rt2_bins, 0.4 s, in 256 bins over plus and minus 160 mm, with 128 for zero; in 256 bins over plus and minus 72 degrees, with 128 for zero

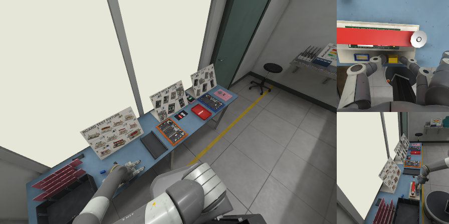R 327 359 57, 20 4 -98, 38 -92 4, 35, tips 0 -30 175, 30 125 157, 0 28 178, -30 125 157. Base. Camera 14 135 1060, 62 -19 -76, -29 -96 0

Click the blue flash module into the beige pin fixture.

0 128 136 161 133 127 134 211 128 130 128 128 128 127 128 125 128 128 128 127 128 128 128
